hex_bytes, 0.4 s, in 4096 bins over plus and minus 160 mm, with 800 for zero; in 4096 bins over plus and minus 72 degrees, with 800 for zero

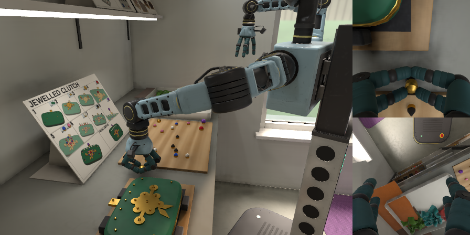R 362 149 1308, 0 100 0, -62 0 -78, 112, tips 19 -66 131, 19 66 131, -19 66 131, -19 -66 131. L -117 468 697, 0 100 0, -98 0 18, 0, tips 19 6 109, 19 -7 108, -19 -13 109, -19 14 108. Base. Camera 476, 0 36 93, 100 0 0

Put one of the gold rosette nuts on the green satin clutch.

8008008008008008000008008008008008008008008008008008008008277C77218007FF6E7FF8800800800800800800800800800800800800800800800
